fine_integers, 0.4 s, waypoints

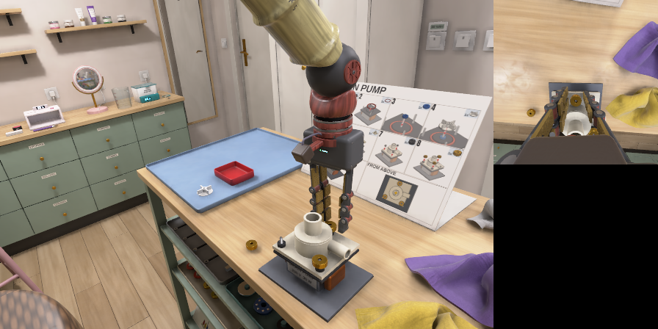R 631 -68 100, 1 0 -100, 8 -100 0, 32. Camera 209 -385 466, 54 73 -42, 77 -63 -11
63093,-6832,10010,31366,1251,139,3240

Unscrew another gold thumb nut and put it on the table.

62875,-7603,10056,29448,-10991,136,1844
